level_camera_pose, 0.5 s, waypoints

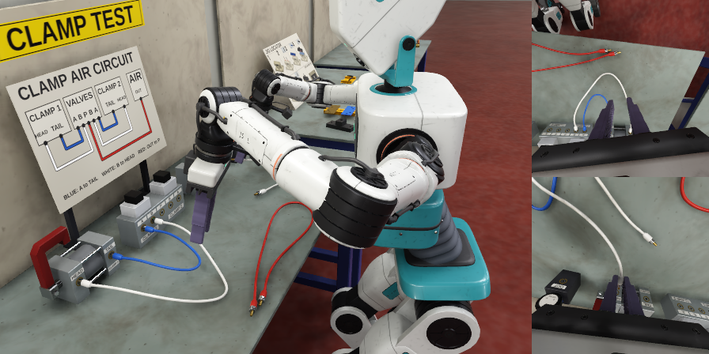R -101 585 1280, -35 93 12, -30 1 -95, 13. L -145 484 728, -24 97 4, -17 -1 -99, 30. Base. Camera 677, -2 46 89, 100 4 0
R475646570465593512470501405013 L464621432476597504483499401030 B500500500

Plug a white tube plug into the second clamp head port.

R468654573466593515460500408000
